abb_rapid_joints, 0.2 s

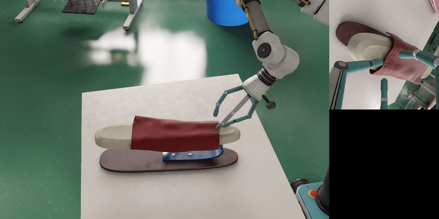R joints 121 26 -111 126 -116 75 -67, 526 -22 166, 62 2 -78, 78 -15 61, 47, tips 0 -9 199, 35 20 199, -35 20 199. Torso joints 279. Base. Camera 824 988 1142, -8 -75 -66, -99 14 -5
MoveAbsJ [120.7,26.4,-110.9,126.0,-116.5,75.2,-66.7], vmax, fine, tool0;
g_MoveTo 46.5;
Set_thumb [0.0,-9.1,199.4];
Set_index [34.6,19.9,199.4];
Set_middle [-34.6,20.2,199.2];
Set_torso [279.4];
Set_base [0.0,0.0,0.0];

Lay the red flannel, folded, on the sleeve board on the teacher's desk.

MoveAbsJ [121.1,20.2,-111.1,122.3,-113.7,79.3,-68.2], vmax, fine, tool0;
g_MoveTo 46.6;
Set_thumb [0.0,-8.2,199.4];
Set_index [35.0,20.0,199.4];
Set_middle [-34.8,20.5,199.3];
